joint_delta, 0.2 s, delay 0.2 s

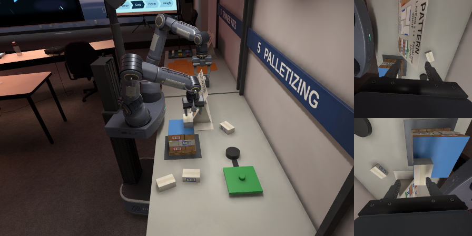R joints 31 25 42 111 -20 55 -82, 400 -153 237, -5 33 -94, -97 -23 -3, 68. L joints -24 24 6 88 -20 79 -44, 434 75 362, 0 0 -100, 98 18 0, 66. Torso joints 583. Base. Camera 529 -1179 919, -18 81 -57, 98 17 -7

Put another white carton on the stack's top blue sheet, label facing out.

R330663435346356537556514 L500499500501500500500500 B500500500
